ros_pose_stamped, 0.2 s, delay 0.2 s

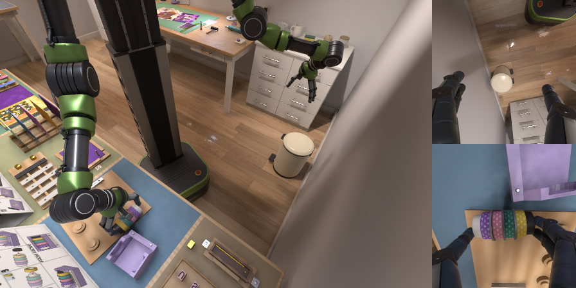R 497 -361 54, 0 0 -100, 37 -93 0, 96, tips 0 -57 146, 12 56 147, -12 56 147. L 443 593 169, 0 0 -100, -100 0 0, 126, tips 0 75 145, 12 -74 147, -12 -74 147. Base. Camera 882 -278 761, -51 40 -76, 59 81 3
right_pose: {position: {x: 0.4967, y: -0.3614, z: 0.0542}, orientation: {x: -0.982, y: -0.188, z: 0.000, w: 0.002}}
right_gripper: {position: 0.0965}
right_thumb: {thumb_x: 0.0000, thumb_y: -0.0574, thumb_z: 0.1459}
right_index: {index_x: 0.0115, index_y: 0.0563, index_z: 0.1466}
right_middle: {middle_x: -0.0115, middle_y: 0.0559, middle_z: 0.1465}
left_pose: {position: {x: 0.4427, y: 0.5934, z: 0.1687}, orientation: {x: 0.707, y: -0.707, z: 0.000, w: 0.001}}
left_gripper: {position: 0.1261}
left_thumb: {thumb_x: 0.0000, thumb_y: 0.0752, thumb_z: 0.1454}
left_index: {index_x: 0.0115, index_y: -0.0741, index_z: 0.1465}
left_middle: {middle_x: -0.0115, middle_y: -0.0741, middle_z: 0.1465}
base: {forward: 0.0000, left: 0.0000, turn_left: 0.000}

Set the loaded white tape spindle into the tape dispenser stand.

right_pose: {position: {x: 0.4966, y: -0.3613, z: 0.0542}, orientation: {x: -0.982, y: -0.188, z: 0.000, w: 0.002}}
right_gripper: {position: 0.0787}
right_thumb: {thumb_x: 0.0000, thumb_y: -0.0419, thumb_z: 0.1459}
right_index: {index_x: 0.0115, index_y: 0.0440, index_z: 0.1478}
right_middle: {middle_x: -0.0115, middle_y: 0.0435, middle_z: 0.1478}
left_pose: {position: {x: 0.4428, y: 0.5935, z: 0.1686}, orientation: {x: 0.707, y: -0.707, z: 0.000, w: 0.001}}
base: {forward: 0.0001, left: 0.0000, turn_left: 0.000}
